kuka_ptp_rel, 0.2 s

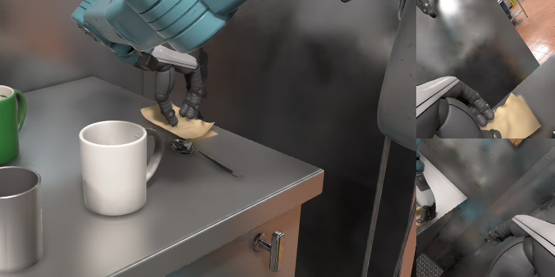R joints 20 -5 -27 130 -14 -115 18, 398 -97 216, 0 0 -100, 100 0 0, 96, tips 15 -12 123, 21 106 124, 4 106 125. L joints 49 17 -53 49 93 -64 -82, 502 88 21, 0 -14 -99, -2 99 -14, 17, tips 15 -31 124, 21 -62 125, 4 -63 125. Torso joints 465. Camera -209 740 400, 65 -65 -40, -70 -71 2

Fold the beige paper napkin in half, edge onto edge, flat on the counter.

L: PTP_REL {A1 1.38, A2 -0.79, A3 -2.68, A4 0.40, A5 -3.90, A6 0.26, A7 4.39}
L: GRIP(17.4)
